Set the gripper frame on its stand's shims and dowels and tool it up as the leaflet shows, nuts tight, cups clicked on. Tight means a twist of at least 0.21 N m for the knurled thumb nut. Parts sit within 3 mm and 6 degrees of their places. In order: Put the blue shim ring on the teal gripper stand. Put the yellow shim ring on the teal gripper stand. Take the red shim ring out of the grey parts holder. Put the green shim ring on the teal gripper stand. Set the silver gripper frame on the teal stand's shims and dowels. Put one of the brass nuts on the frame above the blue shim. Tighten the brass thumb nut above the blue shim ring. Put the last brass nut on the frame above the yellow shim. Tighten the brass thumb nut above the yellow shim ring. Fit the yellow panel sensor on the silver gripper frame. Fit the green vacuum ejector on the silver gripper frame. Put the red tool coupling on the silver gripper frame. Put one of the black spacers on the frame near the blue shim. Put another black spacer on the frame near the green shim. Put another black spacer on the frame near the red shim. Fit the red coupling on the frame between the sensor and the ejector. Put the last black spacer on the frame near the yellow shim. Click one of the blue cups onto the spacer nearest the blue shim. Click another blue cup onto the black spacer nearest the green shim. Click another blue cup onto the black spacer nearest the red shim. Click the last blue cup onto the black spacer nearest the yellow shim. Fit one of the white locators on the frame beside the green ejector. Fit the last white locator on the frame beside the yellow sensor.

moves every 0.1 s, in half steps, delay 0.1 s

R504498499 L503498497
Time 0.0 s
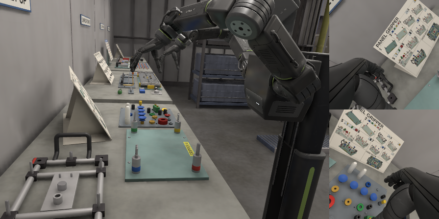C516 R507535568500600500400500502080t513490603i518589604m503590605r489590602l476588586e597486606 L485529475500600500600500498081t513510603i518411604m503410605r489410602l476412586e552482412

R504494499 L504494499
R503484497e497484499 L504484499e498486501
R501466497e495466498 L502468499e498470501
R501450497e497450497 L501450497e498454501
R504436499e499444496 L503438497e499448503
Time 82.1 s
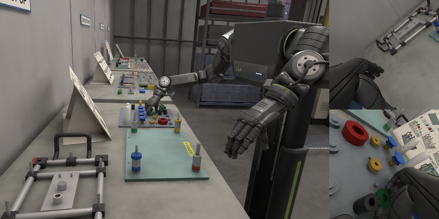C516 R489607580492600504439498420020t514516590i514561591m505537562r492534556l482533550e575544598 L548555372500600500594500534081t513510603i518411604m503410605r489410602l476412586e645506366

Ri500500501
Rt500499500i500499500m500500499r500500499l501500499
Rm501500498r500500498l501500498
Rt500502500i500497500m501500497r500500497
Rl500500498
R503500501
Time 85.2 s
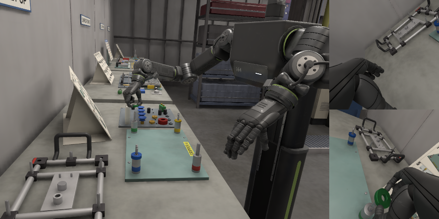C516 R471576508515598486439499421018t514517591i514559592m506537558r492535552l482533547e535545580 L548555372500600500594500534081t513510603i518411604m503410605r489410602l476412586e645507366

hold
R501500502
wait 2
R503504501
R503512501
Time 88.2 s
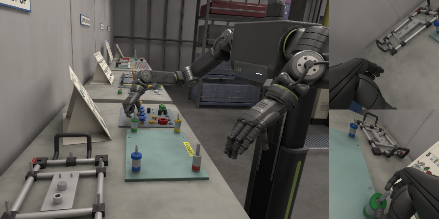C516 R471585509515598487439498421024t513513591i514564591m506537558r492535552l482533547e537546580 L548555372500600500594500534081t513510603i518411604m503410605r489410602l476412586e645507366

R534460577513492508500r500499502l501499502
R550472597515492507500i500501500m499500502r500500502l501499502
R567482610516490509500l500500501
R577490613518490508500r500500501l500500501e573402597
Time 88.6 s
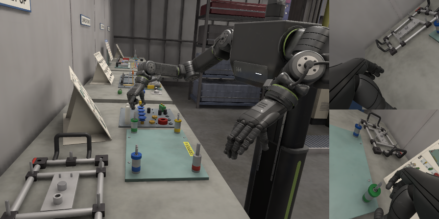C516 R476578520511599494442501419026t513513591i513566591m506537561r492534554l482532549e541540589 L548555372500600500594500534081t513510603i518411604m503410605r489410602l476412586e645507366

R584496604518488508500m500500501e580410582
R587500594518488508500e597452557
R592504590518488508500e618496534
R598506595520490508500
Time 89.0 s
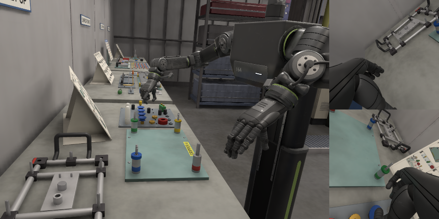C516 R489577539504600504447506415026t513513591i513566591m505537562r492534555l482532550e555526604 L548555372500600500594500534081t513510603i518411604m503410605r489410602l476412586e645507366

R601508598522490507500
R605510598522490507500
R607512596522490507500e655526476
R610512592522490507500e655518464
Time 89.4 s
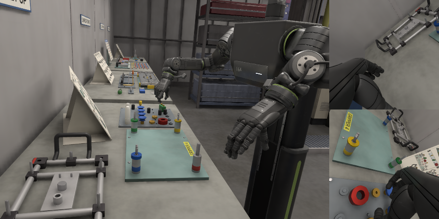C516 R508578557497599516452513413026t513513591i513566591m505537562r492534555l482532550e587531604 L548555372500600500594500534081t513510603i518411604m503410605r489410602l476412586e645506366

R610514588522490507500e652514450
R611514585524490506500e648504439
R613516583522490507500e641500426
R614518582522490507500e633496414
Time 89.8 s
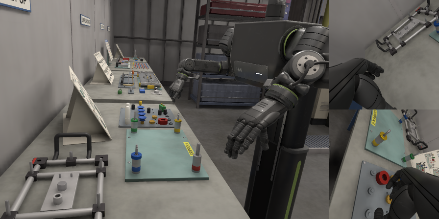C516 R524580570491596526456519412026t513513591i513566591m505537562r492534555l482532550e607533598 L549555372500600500594500534081t513510603i518411604m503410605r489410602l476412586e645506366

R616520580521490505500e624490407
R618520579521492505500e611494394
R619520576521492505500e595500385
R618522575521490505500e581504382
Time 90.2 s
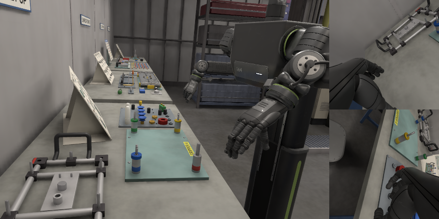C516 R543583584484592536461528412026t513513591i513566591m505537562r492534555l482532550e629532582 L549555372500600500594500534081t513510603i518411604m503410605r489410602l476412586e645507366

R617524573523490505500e563504386
R619526572523490505500e550500395
R620526569521492505500e540498405
R620528569521490505500e530496419
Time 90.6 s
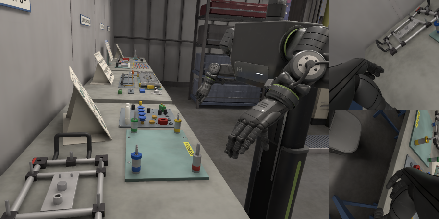C516 R562586597478586546464537414026t513513591i513566591m505537562r492534555l482532550e641532563 L549555372500600500594500534081t513510603i518411604m503410605r489410602l476412586e645506366

R622530567521490505500e522496431
R619534566522490503500e516494443
R613536561520492503500e510496458
R604538554518494502500
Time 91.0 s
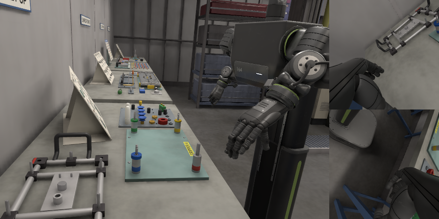C516 R583591609471579555468546417026t513513591i513566591m505537562r492534555l482532550e645531550 L549555372500600500594500534081t513510603i518411604m503410605r489410602l476412586e645507366

R586538544516494503500
R566536531513496502500e503498490
R543532519e501498497
R522524509506498500500e502498499
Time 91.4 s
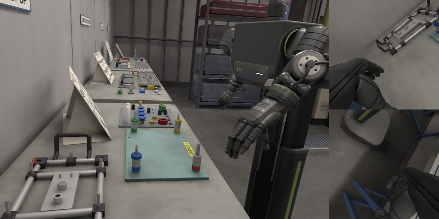C516 R598597618467572560470553420026t513513591i513566591m505537563r492534555l482532550e646531547 L549555372500600500594500534081t513510603i518411604m503410605r489410602l476412586e645507366

R510514505
R503508503502500499500
hold
hold
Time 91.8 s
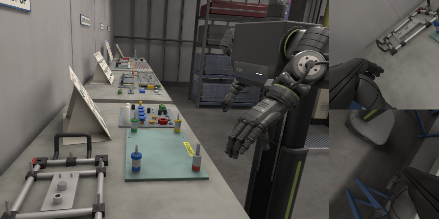C516 R601600619466571562471555422026t513513591i513566591m505537562r492534555l482532550e646531547 L549555372500600500594500534081t513510603i518411604m503410605r489410602l476412586e645507366

R498500501
hold
hold
hold
R496502501
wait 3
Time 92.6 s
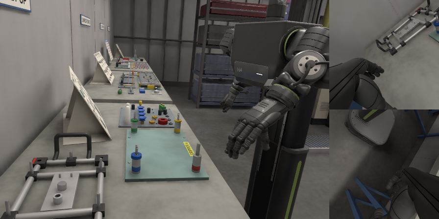C516 R601600619467571562471555422026t513513591i513566591m505537562r492534555l482532550e646531547 L549555372500600500594500534081t513510603i518411604m503410605r489410602l476412586e645507366

R497500503498508501500
R494498506497516503500
R491498512496526506500
R491496516496534508500e499498503
